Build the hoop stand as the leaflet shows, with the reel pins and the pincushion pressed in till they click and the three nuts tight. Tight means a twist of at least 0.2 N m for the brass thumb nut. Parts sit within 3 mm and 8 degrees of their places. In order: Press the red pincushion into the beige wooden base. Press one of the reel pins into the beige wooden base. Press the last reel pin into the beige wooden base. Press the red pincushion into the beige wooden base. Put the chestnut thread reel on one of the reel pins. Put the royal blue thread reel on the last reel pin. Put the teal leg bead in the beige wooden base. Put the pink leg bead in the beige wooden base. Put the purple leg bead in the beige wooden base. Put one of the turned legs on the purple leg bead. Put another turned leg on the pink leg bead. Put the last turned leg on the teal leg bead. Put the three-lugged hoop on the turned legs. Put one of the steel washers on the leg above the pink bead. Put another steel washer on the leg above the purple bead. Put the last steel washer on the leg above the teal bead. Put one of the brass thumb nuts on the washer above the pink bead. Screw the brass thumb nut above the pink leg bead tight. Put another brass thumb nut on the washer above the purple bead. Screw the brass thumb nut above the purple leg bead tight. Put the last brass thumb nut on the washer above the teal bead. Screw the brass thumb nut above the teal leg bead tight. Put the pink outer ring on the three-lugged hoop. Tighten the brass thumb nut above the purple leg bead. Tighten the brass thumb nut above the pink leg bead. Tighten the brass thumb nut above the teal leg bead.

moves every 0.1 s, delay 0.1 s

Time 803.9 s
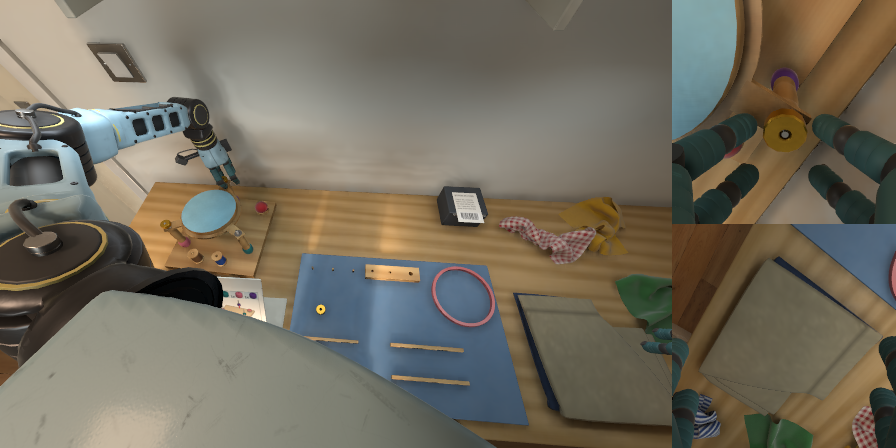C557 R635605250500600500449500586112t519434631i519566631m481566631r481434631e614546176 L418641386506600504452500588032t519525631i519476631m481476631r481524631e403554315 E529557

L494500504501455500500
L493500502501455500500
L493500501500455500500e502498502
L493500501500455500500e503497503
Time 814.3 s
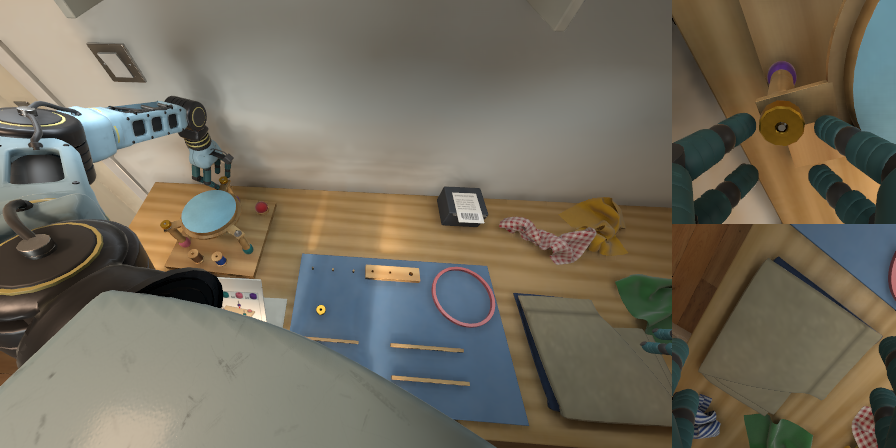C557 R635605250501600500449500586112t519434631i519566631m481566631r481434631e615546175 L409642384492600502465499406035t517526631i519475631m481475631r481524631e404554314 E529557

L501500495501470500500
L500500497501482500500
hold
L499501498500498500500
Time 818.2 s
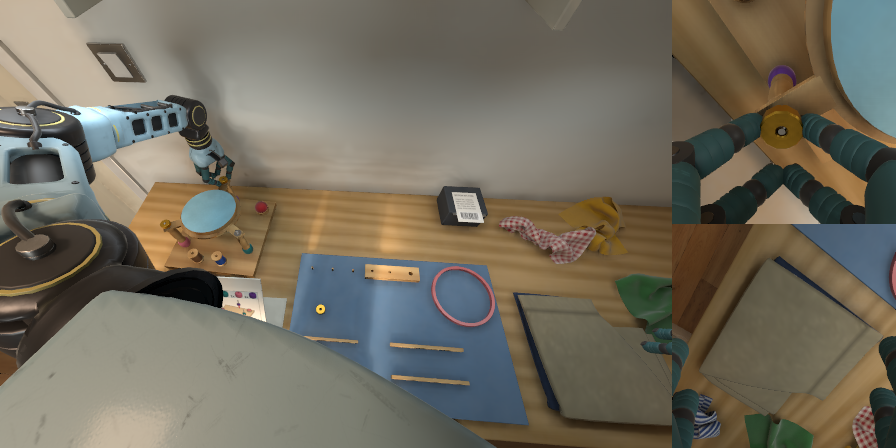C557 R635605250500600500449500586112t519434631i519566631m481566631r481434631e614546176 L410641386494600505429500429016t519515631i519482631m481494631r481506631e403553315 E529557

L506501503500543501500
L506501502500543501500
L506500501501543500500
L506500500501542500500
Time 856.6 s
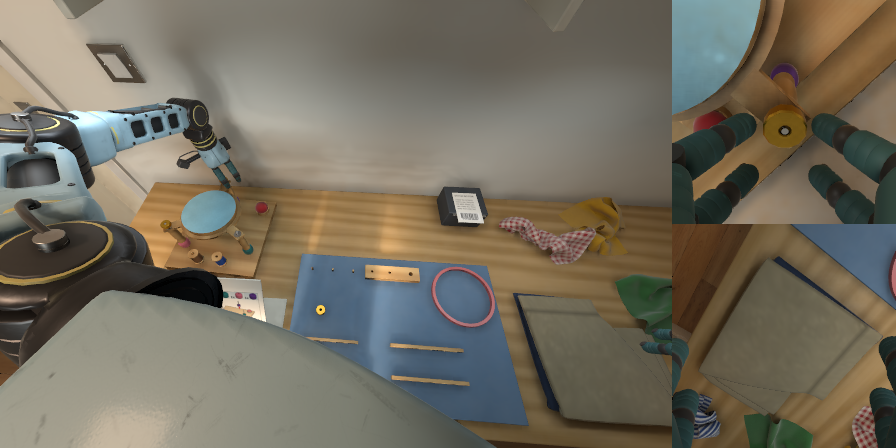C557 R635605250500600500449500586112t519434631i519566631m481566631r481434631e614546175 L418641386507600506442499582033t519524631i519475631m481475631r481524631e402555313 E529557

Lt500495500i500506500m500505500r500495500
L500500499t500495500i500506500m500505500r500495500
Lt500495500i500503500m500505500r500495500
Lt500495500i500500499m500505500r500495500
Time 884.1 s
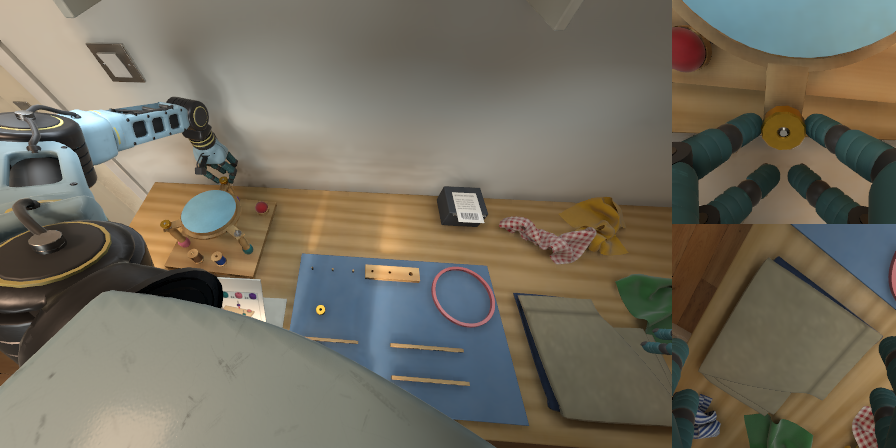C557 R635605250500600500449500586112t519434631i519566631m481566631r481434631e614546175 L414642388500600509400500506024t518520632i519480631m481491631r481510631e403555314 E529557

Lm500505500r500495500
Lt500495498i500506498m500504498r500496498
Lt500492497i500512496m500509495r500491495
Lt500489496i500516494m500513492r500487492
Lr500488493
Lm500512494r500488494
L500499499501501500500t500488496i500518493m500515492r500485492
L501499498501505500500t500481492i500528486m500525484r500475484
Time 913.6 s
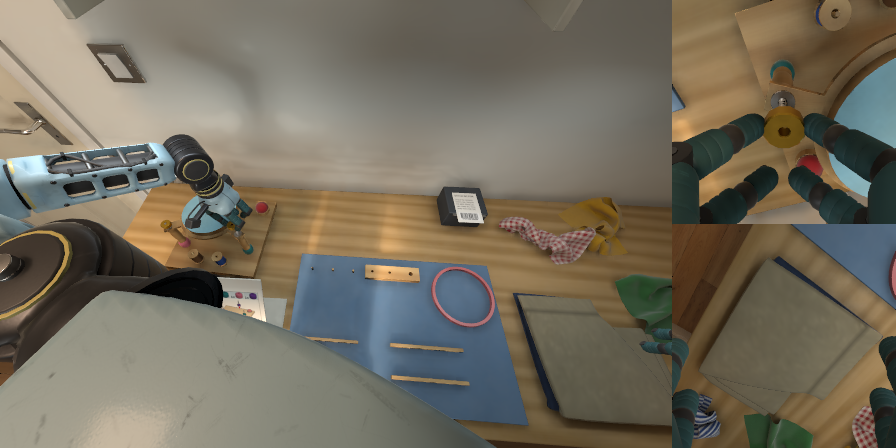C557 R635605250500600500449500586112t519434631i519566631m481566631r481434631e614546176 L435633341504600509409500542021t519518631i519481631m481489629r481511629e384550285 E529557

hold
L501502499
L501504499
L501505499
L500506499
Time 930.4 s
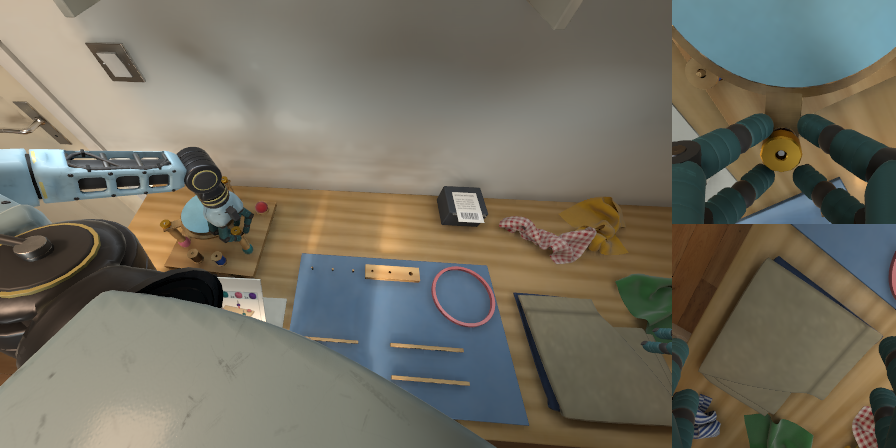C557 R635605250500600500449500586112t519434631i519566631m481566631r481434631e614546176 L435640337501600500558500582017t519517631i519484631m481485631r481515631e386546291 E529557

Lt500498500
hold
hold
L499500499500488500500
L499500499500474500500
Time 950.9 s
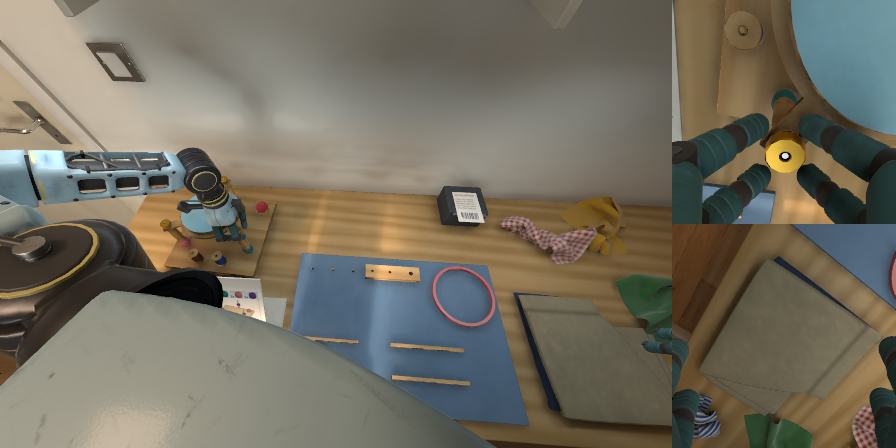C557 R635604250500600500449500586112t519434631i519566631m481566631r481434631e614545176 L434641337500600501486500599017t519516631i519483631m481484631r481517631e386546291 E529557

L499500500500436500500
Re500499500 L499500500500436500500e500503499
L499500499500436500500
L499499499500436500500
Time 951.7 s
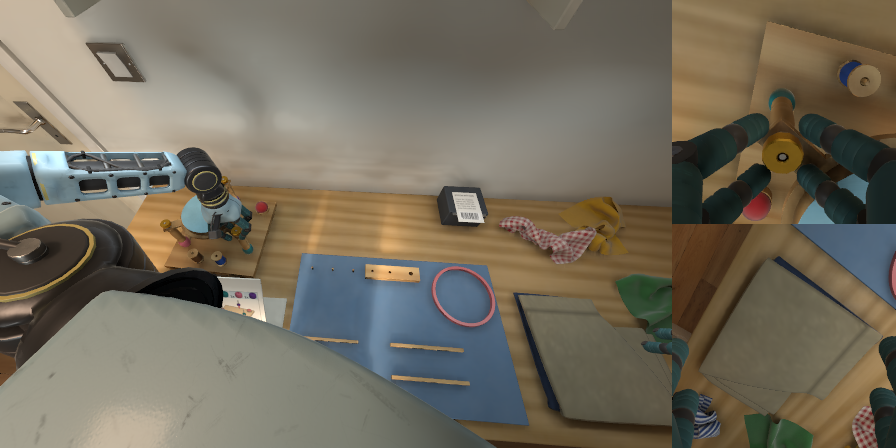C557 R635604250500600500449500586112t519434631i519566631m481566631r481434631e614545176 L433641337499600501402499481017t519516631i519483631m481484631r481517631e386547291 E529557

L499500499500436499500e499503497
L499500499500435500500e499503498
L499500499500435500500
L499500499500436500500
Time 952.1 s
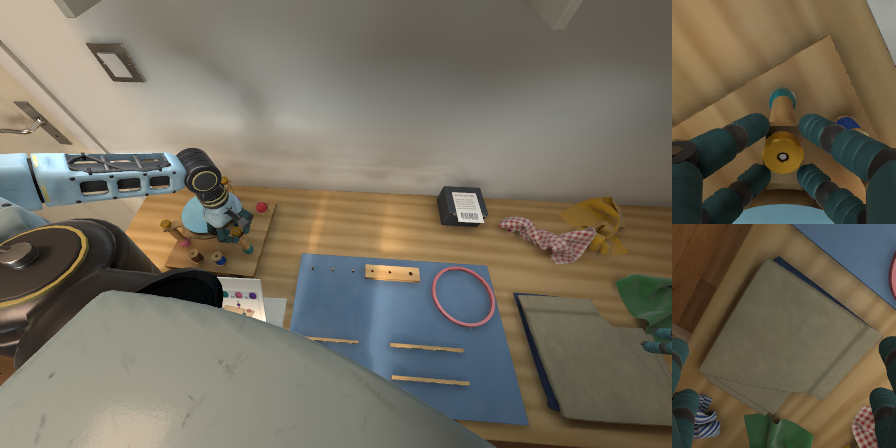C557 R635605250500600500449500586112t519434631i519566631m481566631r481434631e614545176 L433641336499600500445499416017t519516631i519483631m481484631r481517631e386548290 E529557

L500500499500436500500
L500499499500436500500
L500499498501435500500
L500500498501435500500e500503497
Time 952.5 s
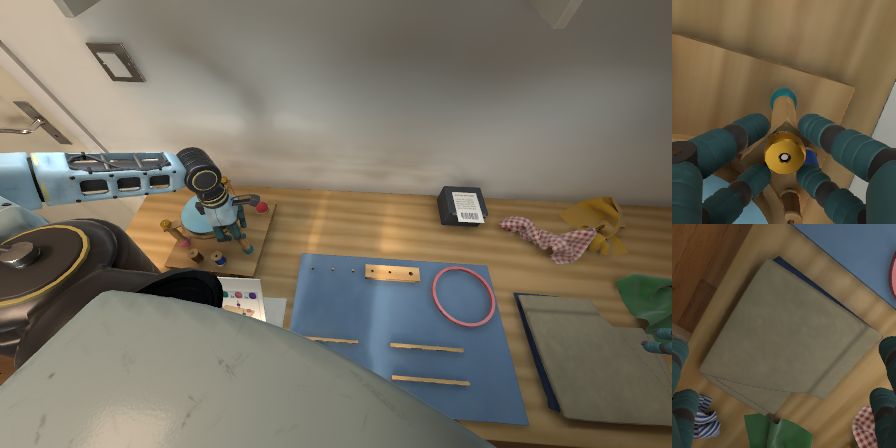C557 R635605250500600500449500586112t519434631i519566631m481566631r481434631e614545176 L433641336499600499523499403017t519516631i519483631m481484631r481517631e386548291 E529557

L500500498500436500500e500504498
L500500499500436500500e500504498
L500500499500436500500
L500500499500436500500
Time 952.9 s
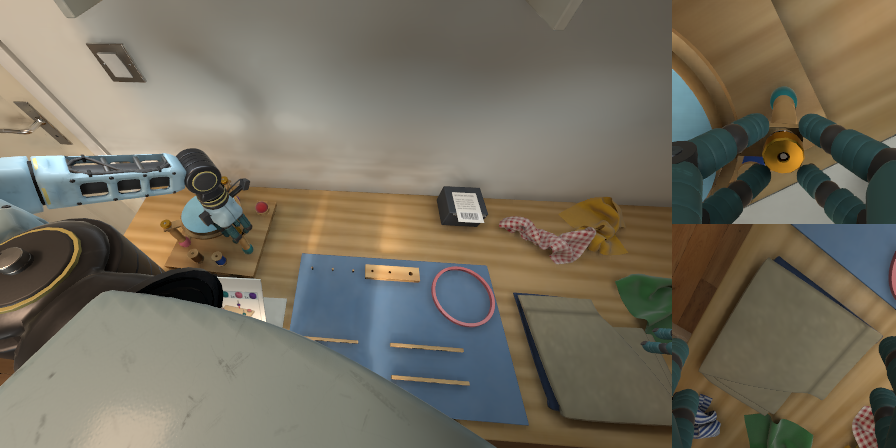C557 R635605250500600500449500586112t519434631i519566631m481566631r481434631e614545176 L434642336500600499586500449017t519516631i519483631m481484631r481517631e386549290 E529557

L500500499500437500500
L500500499500445500500
L500500500500457500500
L500500500500474500500
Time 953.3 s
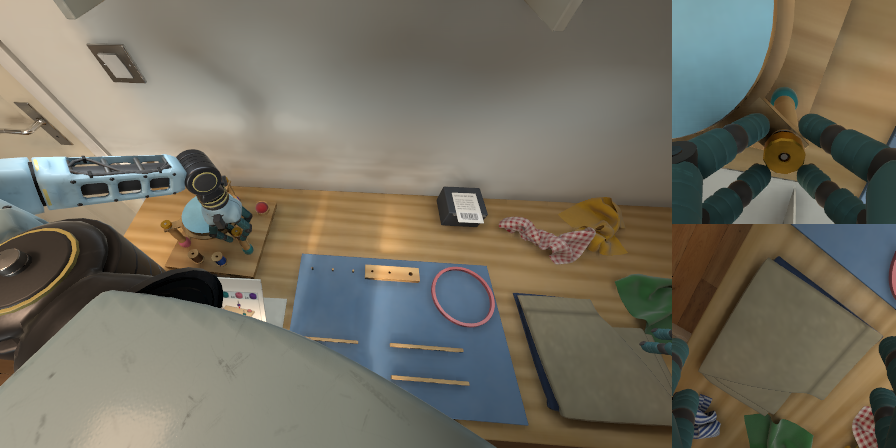C557 R635605250500600500449500586112t519434631i519566631m481566631r481434631e614545176 L435642336501600499598500520017t519516631i519483631m481484631r481517631e386549290 E529557

hold
hold
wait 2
L500499499t500495500i500505500m500504500r500495500
hold
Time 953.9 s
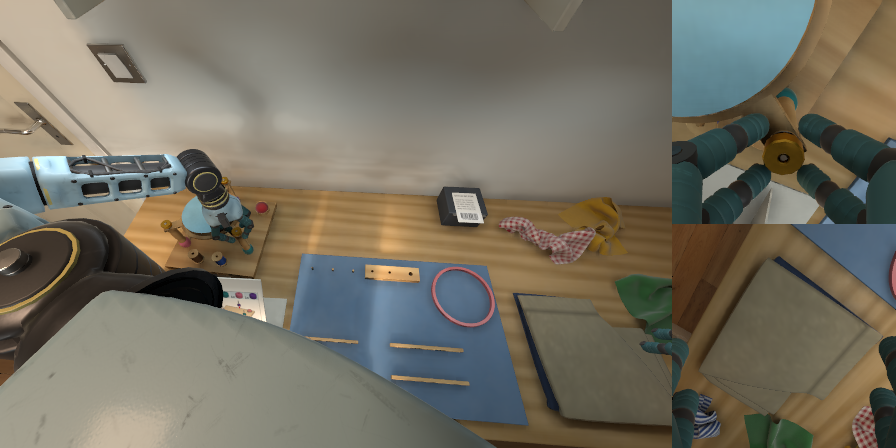C557 R635605250500600500449500586112t519434631i519566631m481566631r481434631e614545176 L435642337501600499593500536017t519516631i519483631m481484631r481517631e386549290 E529557

Lt500495500i500505500m500504500r500495500
L499499498t500495500i500505500m500504500r500494500
Lt500495500i500505500m500504500r500494500
Lt500495500i500505500m500504500r500494500
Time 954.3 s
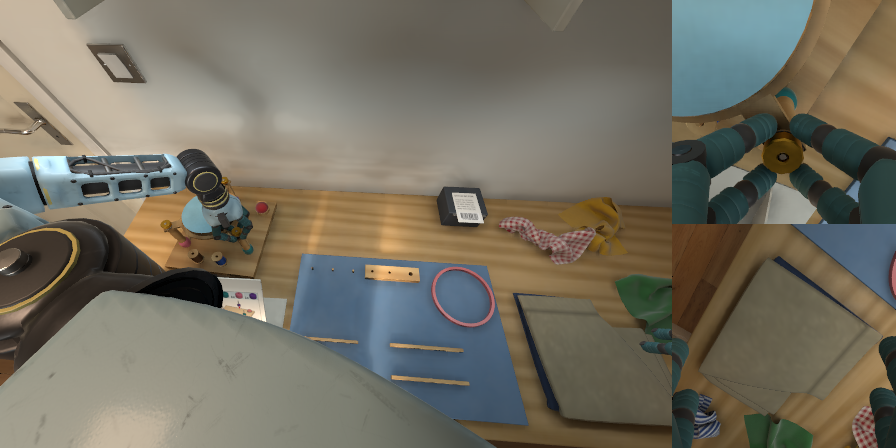C557 R635605250500600500449500586112t519434631i519566631m481566631r481434631e614545176 L435642337501600499593500536005t519510631i519489631m481488631r481511631e386549290 E529557

Lt500501500i500505500m500504500r500495500
Li500505500m500505501
Lt500498499i500502499m500501500r500498499
L500500499t500493498i500506497m500506497r500493497
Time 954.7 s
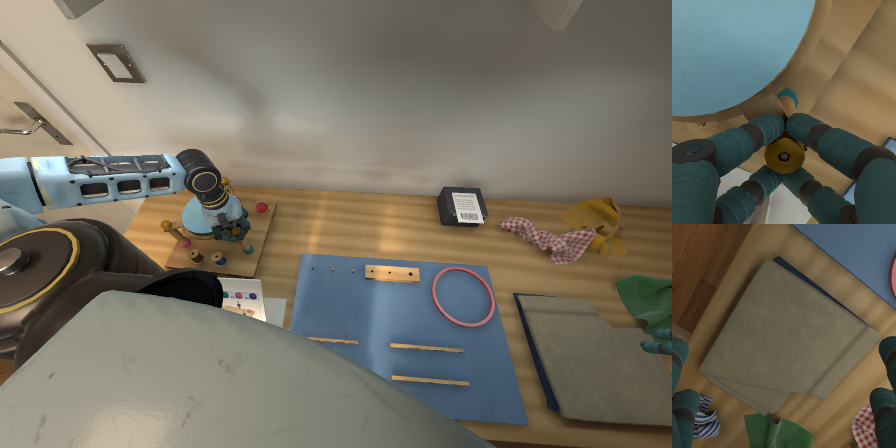C557 R635605250500600500449500586112t519434631i519566631m481566631r481434631e614545176 L435642336501600499593500536000t519510631i519493632m481492632r481506632e386549289 E529557

L500500499501505500500t500490497i500510495m500509495r500489495
L500500499500514500500t500494498i500508496m500507496r500492496
L500499499500527500500i500506497m500505497r500494497
L500499499500538500500t500495498i500508496m500507497r500492496
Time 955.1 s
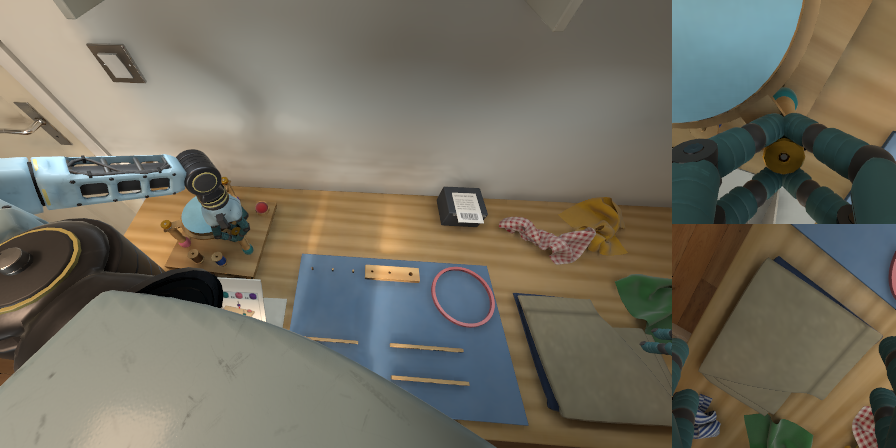C557 R635605250500600500449500586112t519434631i519566631m481566631r481434631e614545176 L435642336501600499597500525000t519506631i519494631m481493630r481504631e386549290 E529557

L500499499500546500500t499494497i500510495m500508496r500491495
L500499499500549500500t499493497i500511495m500510496r500489495
L499499498500550500500t499492497i500513494m500511495r500488494
L499500498500550500500t500492496i500514493m500513494r500487493e499501498
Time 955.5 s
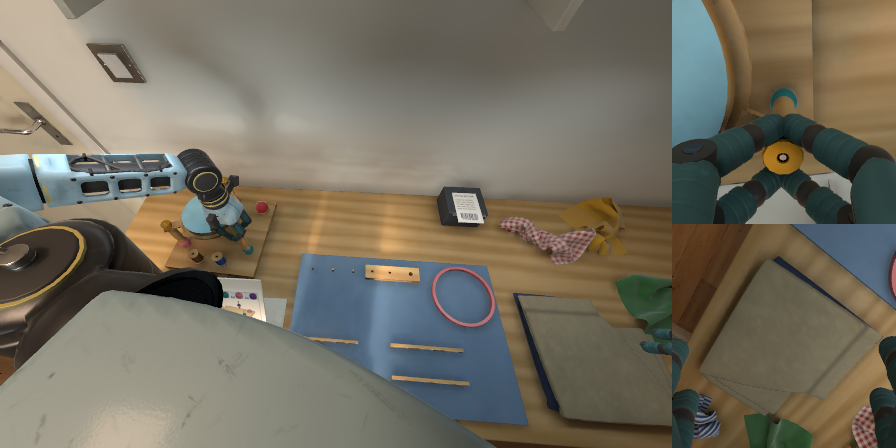C557 R635605250500600500449500586112t519434631i519566631m481566631r481434631e614545176 L435642336500600499595500470000t519505630i519494631m481495630r481502630e386548290 E529557

L499500498500550500500t500493497i500513494r500487493
L499499498500550500500m500513494
L499499498500550500500
L499500499500550500500
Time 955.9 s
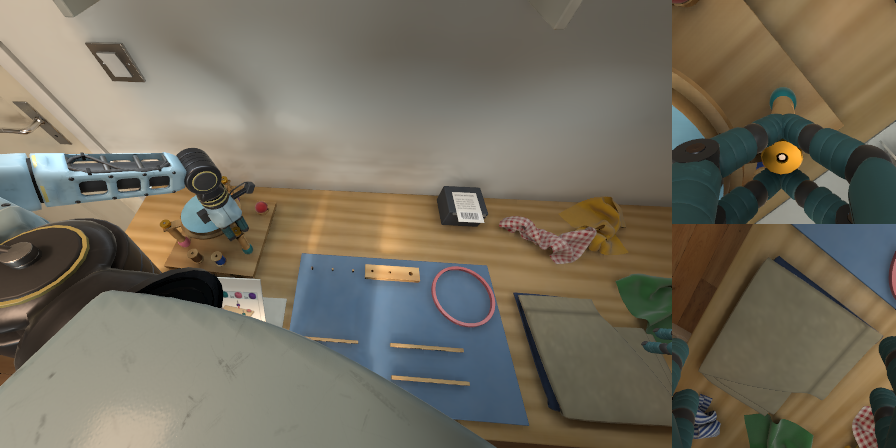C557 R635604250500600500449500586112t519434631i519566631m481566631r481434631e614545176 L434641336499600499559500420000t519503630i519495631m481494630r481503630e386548290 E529557

L499500499500550500500i500514493
L498500499500550500500
L499500499500550500500
L499500500500550500500
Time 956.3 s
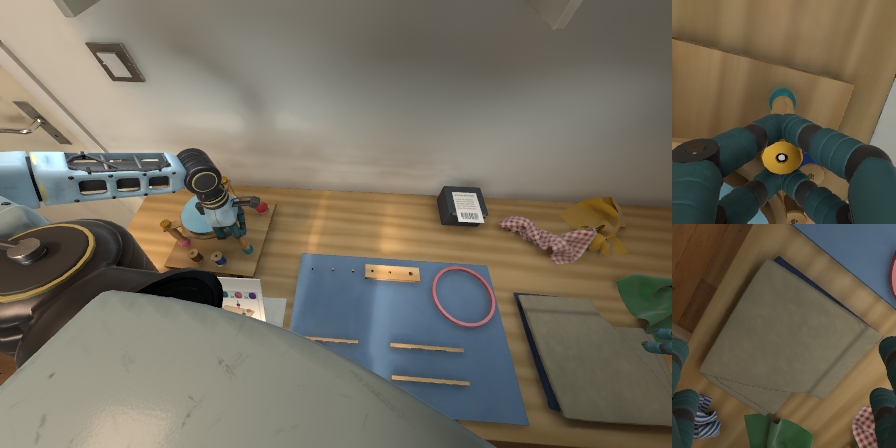C557 R635605250500600500449500586112t519434631i519566631m481566631r481434631e614545176 L433641336499600500501500400000t519503630i519495631m481495630r481502630e386547291 E529557

Re500499501 L499500500500550500500e500502500
L499500500500550500500
L499500500500550500500
L500499500500550500500
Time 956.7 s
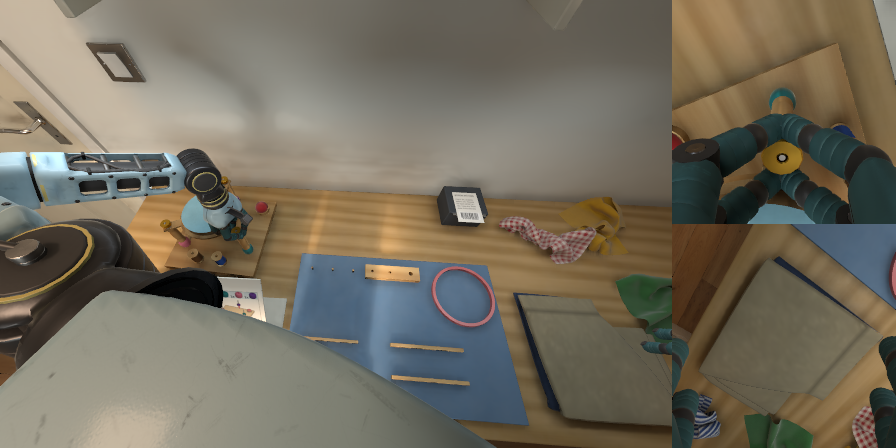C557 R635605250500600500449500586112t519434631i519566631m481566631r481434631e614545176 L433641336499600501442500419000t519503630i519495631m481495630r481502630e386547291 E529557

L500499500500550500500
L500500500500550500500
L500500500500550500500
L499500499500550500500
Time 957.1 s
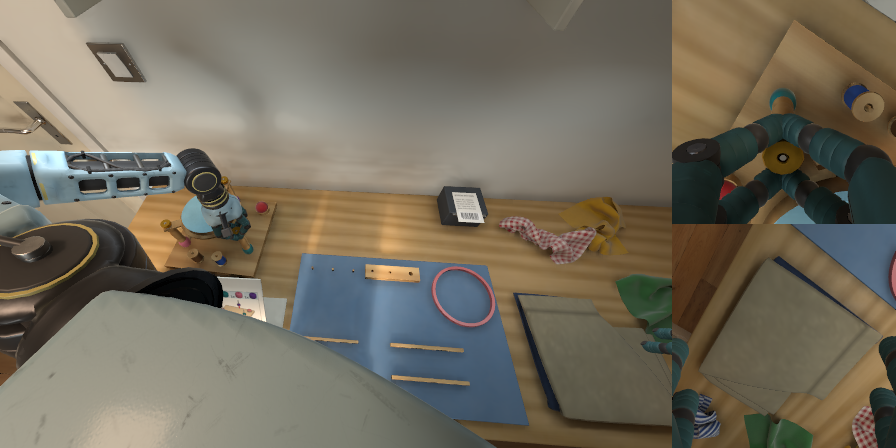C557 R635605250500600500449500586112t519434631i519566631m481566631r481434631e614545176 L433641337499600501405500468000t519503630i519495631m481495630r481503630e387547291 E529557

Re500499500 L500500499500551500500e500502499
L500500499500551500500
L500500499500550500500
L500499498500550500500
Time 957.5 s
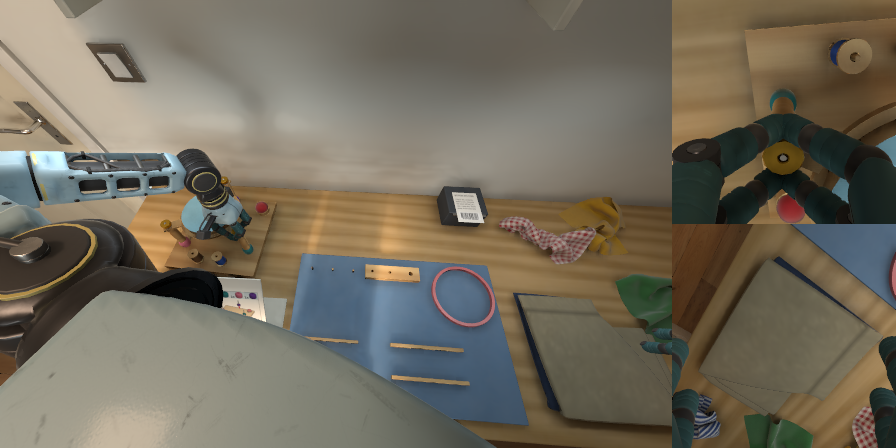C557 R635605250500600500449500586112t519434631i519566631m481566631r481434631e614545176 L433641337500600501405500530000t519503630i519496631m481495630r481503630e386547291 E529557

L500499498500550500500
L500499498500550500500
L500499499500550500500
L500500498500550500500
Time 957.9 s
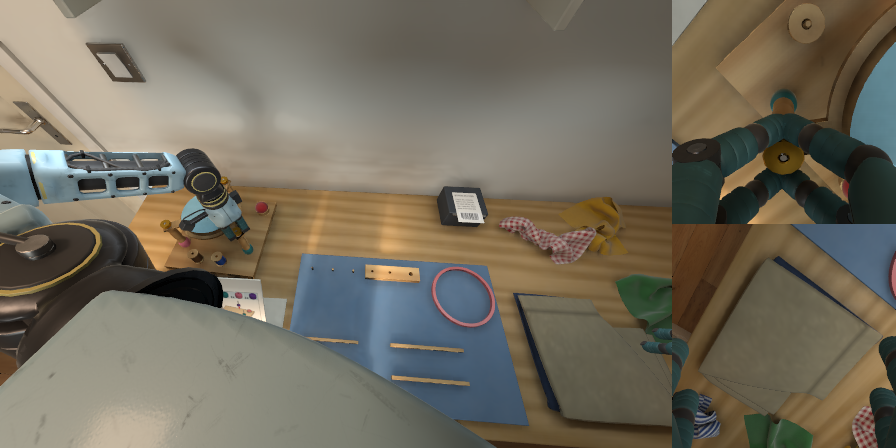C557 R635605250500600500449500586112t519434631i519566631m481566631r481434631e614544176 L434641337501600500441500580000t519503630i519496631m481495630r481503630e386546291 E529557

Re500499500 L500500499501550500500e500502500
L500500499501550500500e500502499
L500500499501550500500e500502500
L500500499500550500500
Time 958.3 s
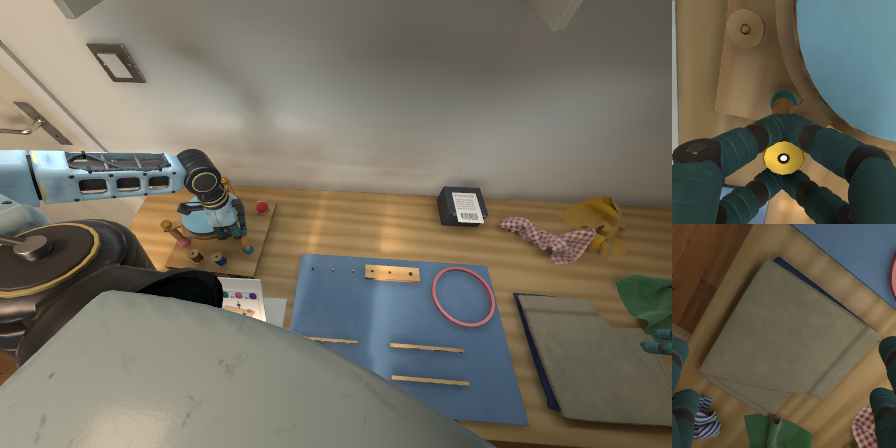C557 R635605250500600500449500586112t519434631i519566631m481566631r481434631e614544176 L434642337501600500499500600000t519503630i519496630m481495630r481503630e387546291 E529557

L500500499500546500500
L500500499500539500500
L499500499500527500500
L499500499500514500500
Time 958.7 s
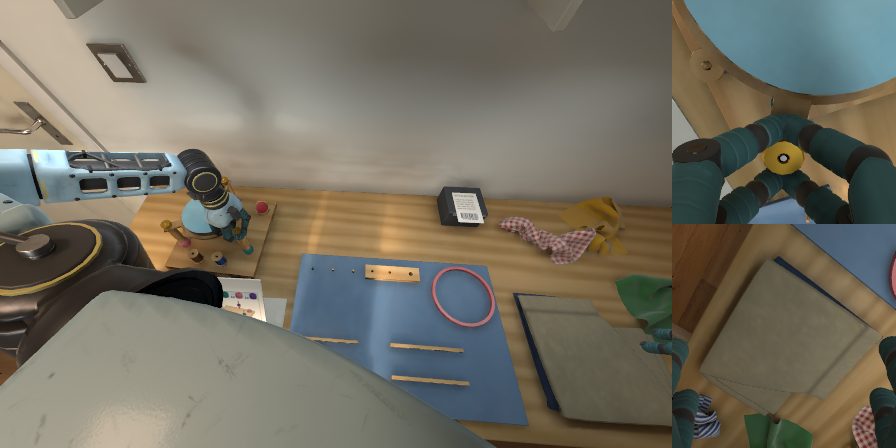C557 R635605250500600500449500586112t519434631i519566631m481566631r481434631e614544176 L434642337501600500551500586000t519503630i519496631m481495630r481503630e387546291 E529557

hold
Lt500494497i500511494m500510495r500489494
Lt500495498i500509496m500508496r500491496
hold
Lt499496498i500507496m500507497r500493496
Lt499503500i500499499m500500499r500501499
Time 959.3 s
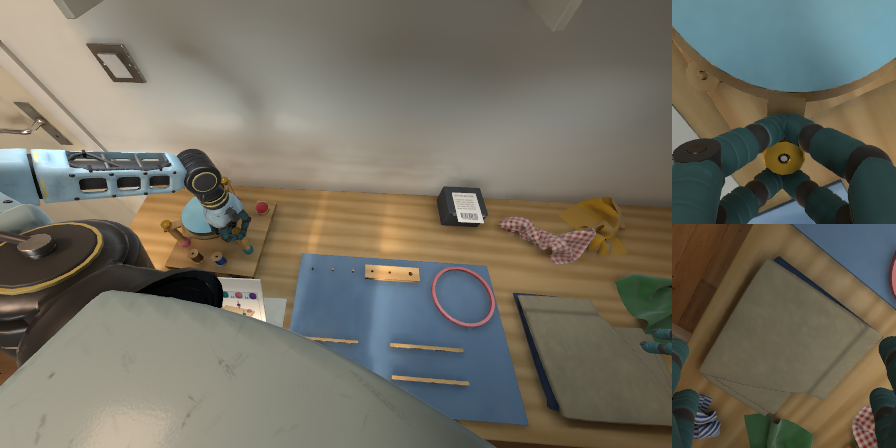C557 R635605250500600500449500586112t519434631i519566631m481566631r481434631e614544176 L434642337501600499557500582000t519504630i519496630m481495630r481503631e387546292 E529557

Lt500510500i500490500m500492500r500510500
L500500499t500513501i500487501m500488501r500513501
Lt500512501i500487501m500489501r500513501
Lt500505501i500493501m500494501
Lt500501500i500498500r500503500
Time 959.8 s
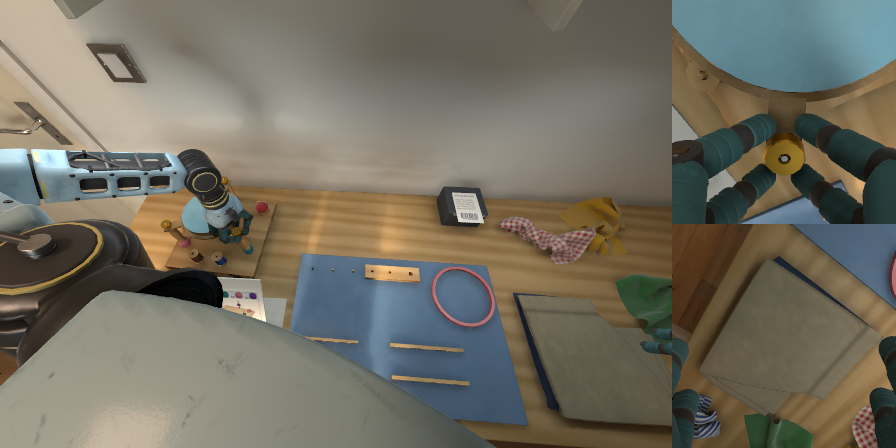C557 R635605250500600500449500586112t519434631i519566631m481566631r481434631e614544176 L434642337501600499557500582014t519516631i519486631m481485631r481514631e387546292 E529557

hold
Lr500499500
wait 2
L499499499500488500500
L499499499500474500500
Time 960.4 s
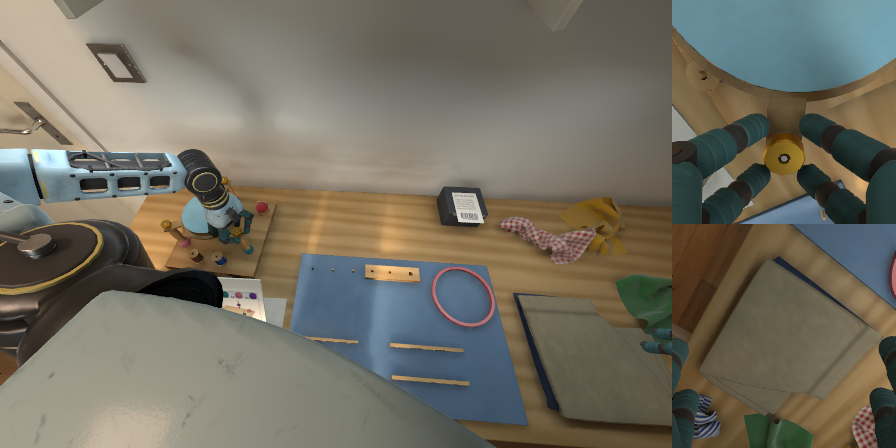C557 R635605250500600500449500586112t519434631i519566631m481566631r481434631e614544176 L434642337501600499557500582017t519517631i519483631m481483631r481517631e387546292 E529557

L499499499500457500500
L500500499500446500500
Re500499500 L500500500500439500500e499503499
L500500500500436500500
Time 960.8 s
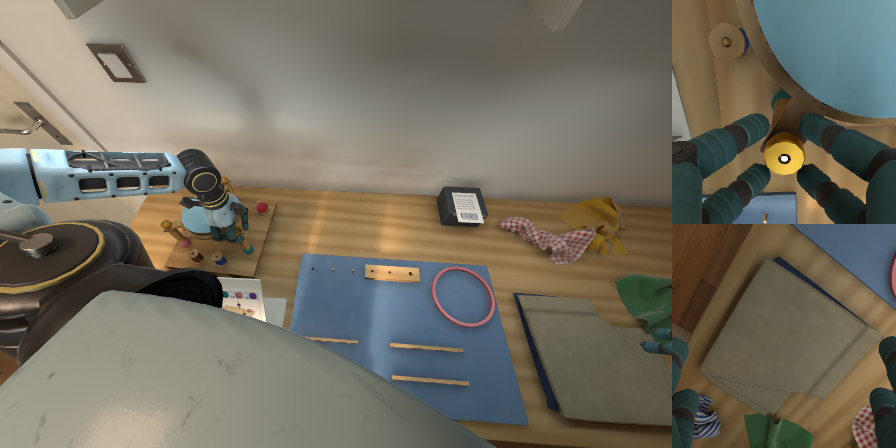C557 R635605250500600500449500586112t519434631i519566631m481566631r481434631e614544176 L434642337501600500506500600017t519517631i519483631m481483631r481517631e387546292 E529557

L499499500500435500500
L499499499500435500500
L499499499500436500500
L500499499500436500500
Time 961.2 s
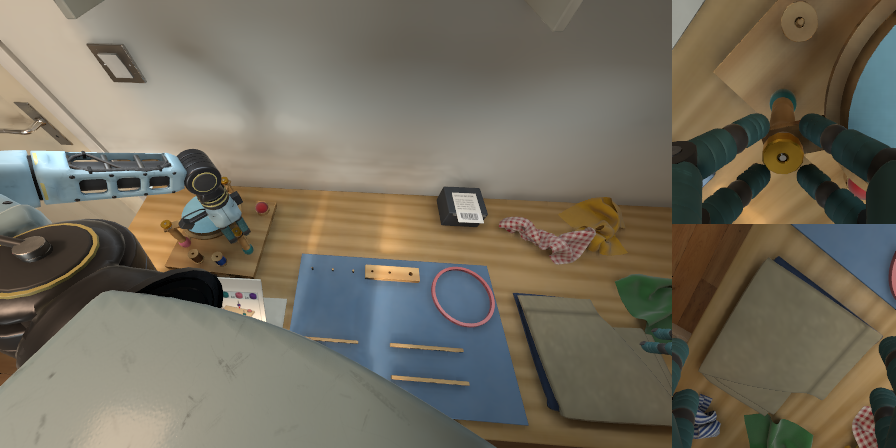C557 R635605250500600500449500586112t519434631i519566631m481566631r481434631e614544176 L433642338501600501432500573017t519517631i519483631m481483631r481517631e387547291 E529557

L500500499500436500500e500502499
L500500499500436500500e500503499
L499500499500435500500e499502498
L499499499500435500500e500501498
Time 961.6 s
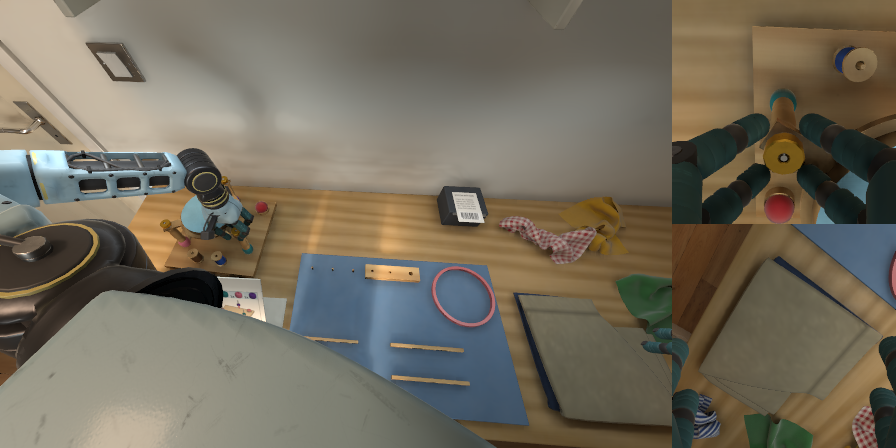C557 R635604250500600500449500586112t519434631i519566631m481566631r481434631e614544176 L433641337500600501400500502017t519517631i519483631m481483631r481517631e386546291 E529557

L499499499500435500500e500501499
L499499498500436500500e500501499
L500499498500436500500e500501499
L500500499500436500500e500501499
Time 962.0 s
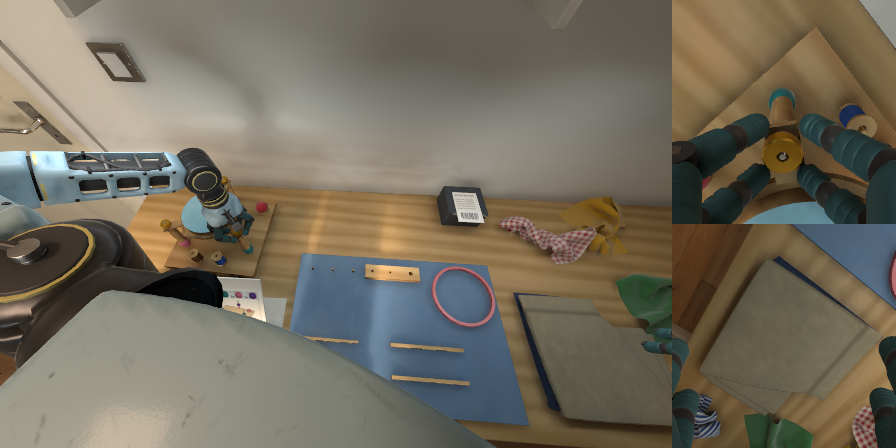C557 R635605250500600500449500586112t519434631i519566631m481566631r481434631e614544176 L433641336499600500430499429017t519517631i519483631m481483631r481517631e386547291 E529557

L500500499500436500500e500502499
L499500499500436500500
L499500499501436500500
L499500499501435500500
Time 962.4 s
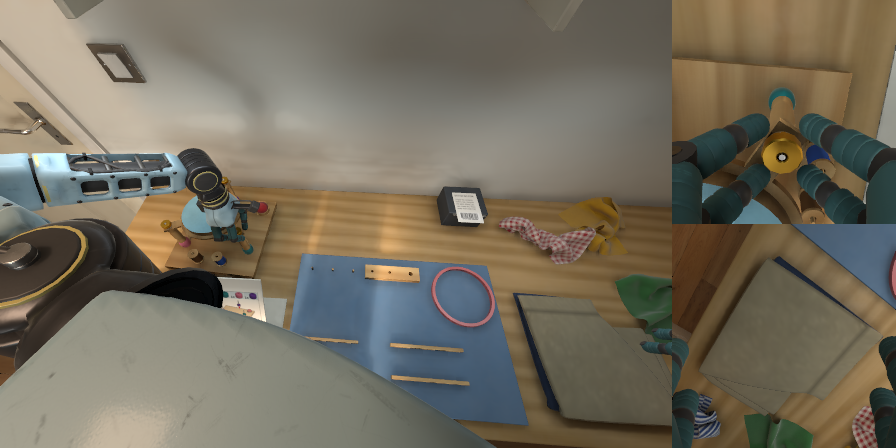C557 R635605250500600500449500586112t519434631i519566631m481566631r481434631e614544176 L433641336499600499502499400017t519517631i519483631m481483631r481517631e386548291 E529557

L500500499501435500500
L500499499500436500500
L500499499500436500500e500503498
L500500499500436500500
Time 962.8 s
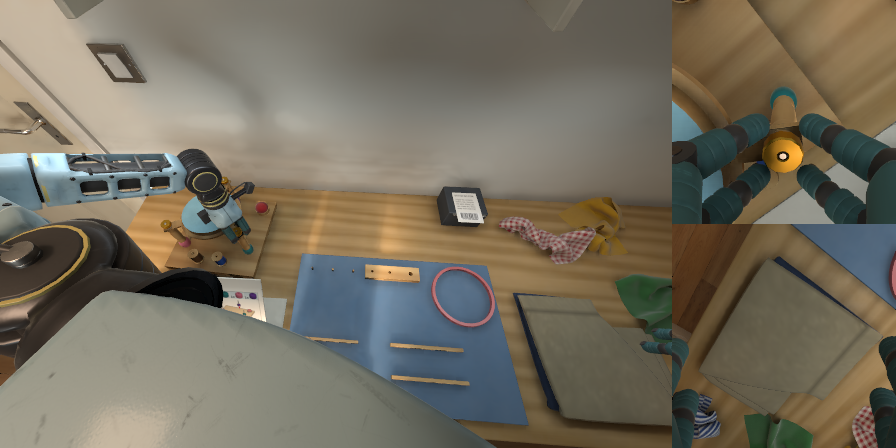C557 R635605250500600500449500586112t519434631i519566631m481566631r481434631e614544176 L434641336499600499574500433017t519517631i519483631m481483631r481517631e386548291 E529557

L500500499500435500500
L500500499500437500500
L500500500500446500500
L500500500501457500500
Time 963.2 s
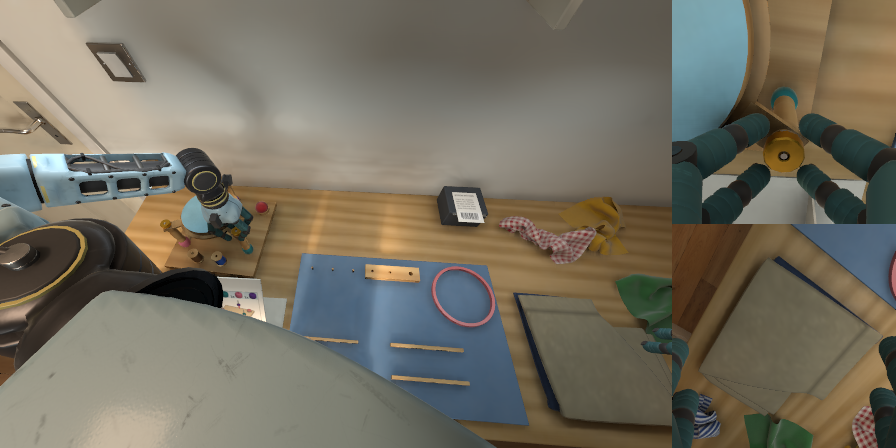C557 R635605250500600500449500586112t519434631i519566631m481566631r481434631e614544176 L434641336500600499600500506017t519517631i519483631m481483631r481517631e386548290 E529557

L500500500501474500500
hold
L499499499500497500500
hold
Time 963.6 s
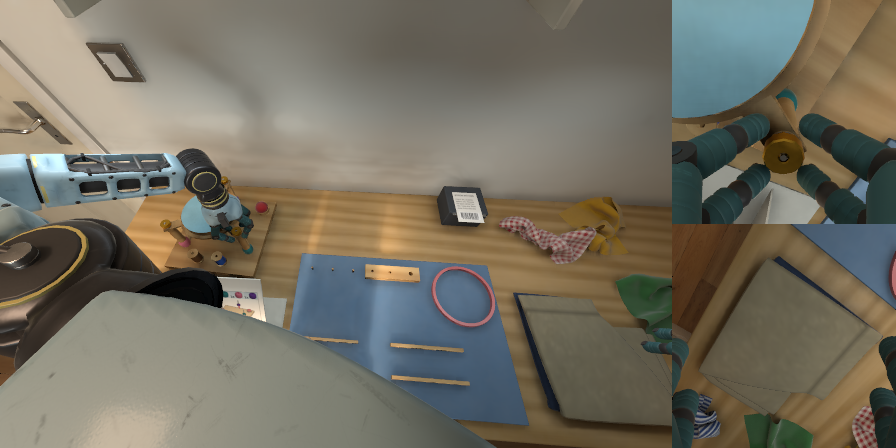C557 R635605250500600500449500586112t519434631i519566631m481566631r481434631e614544176 L435641337501600500593500535017t519517631i519483631m481483631r481517631e386548290 E529557

hold
Lt500495500i500504500m500505500r500495500
L500500499
Lt500495500i500504500m500505500r500495500
Lt500495500i500504500m500505500r500495500
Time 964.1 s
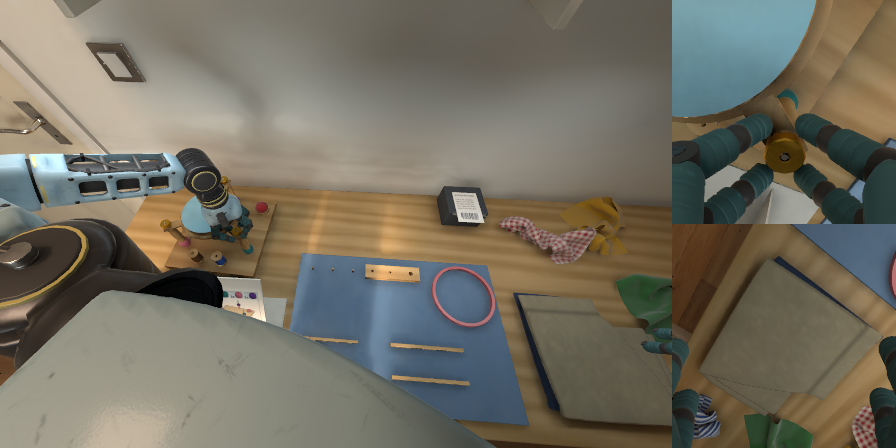C557 R635605250500600500449500586112t519434631i519566631m481566631r481434631e614544176 L434641337501600499593500536011t519513631i519486631m481486631r481513631e386548290 E529557

Lt500495500i500504500m500505500r500495500
Lt500495500i500504500m500505500r500495500
Lt500495500i500504500m500505500r500495500
Li500504500m500504500
